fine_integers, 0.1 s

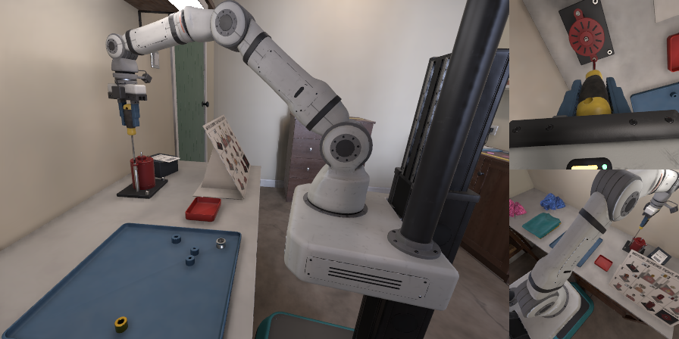R 732 -77 1042, 0 0 -100, -100 7 0, 33. Base. Camera 156 613 1164, 19 -93 -31, -97 -22 6
73181,-7660,104217,21449,-22911,25,3337,0,0,0

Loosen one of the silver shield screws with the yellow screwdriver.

73201,-7658,103790,21440,-22906,1,2409,0,0,0
